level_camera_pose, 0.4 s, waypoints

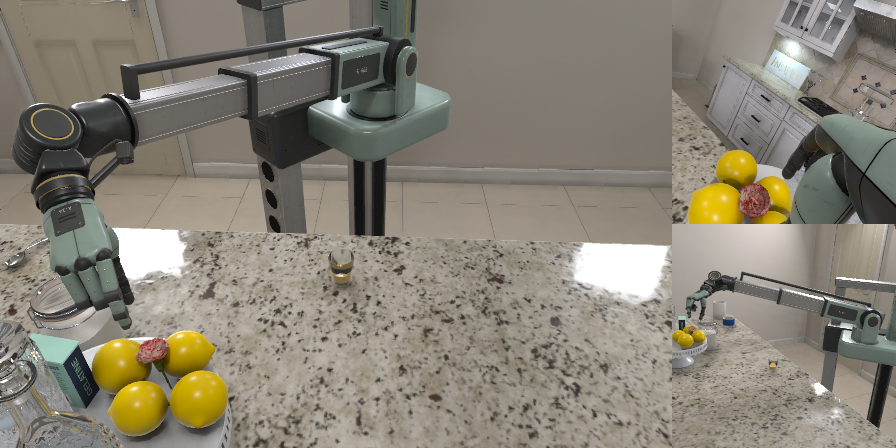R -271 437 442, 25 94 -23, 33 -31 -89, 32, tips 15 14 124, 15 79 125, 6 44 74, -10 40 66. Camera 670, -2 59 81, 100 3 0
R432609361525594477533469411032t500500500i500500500m500500500r500500500

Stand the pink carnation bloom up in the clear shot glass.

R439622355525594479537470412032t500499500
